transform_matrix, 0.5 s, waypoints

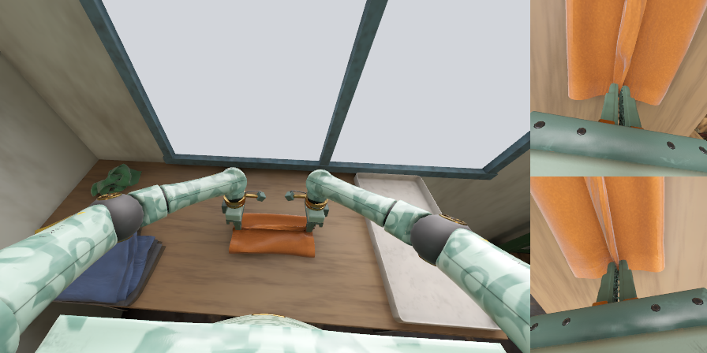R 434 -139 820, -21 0 -98, 98 -1 -21, 4. L 429 117 820, -21 0 -98, -98 1 21, 4. Base. Head 3 50. Camera 112 4 1480, 64 3 -77, 5 -100 0
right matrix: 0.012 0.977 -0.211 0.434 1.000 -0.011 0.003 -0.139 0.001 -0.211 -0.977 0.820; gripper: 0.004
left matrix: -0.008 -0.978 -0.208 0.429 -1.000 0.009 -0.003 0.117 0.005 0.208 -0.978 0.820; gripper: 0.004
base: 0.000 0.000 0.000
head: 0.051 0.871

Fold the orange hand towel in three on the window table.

right matrix: 0.012 0.978 -0.210 0.440 1.000 -0.012 -0.002 -0.140 -0.004 -0.210 -0.978 0.817; gripper: 0.000
left matrix: -0.010 -0.979 -0.205 0.434 -1.000 0.009 0.003 0.118 -0.001 0.205 -0.979 0.816; gripper: 0.000
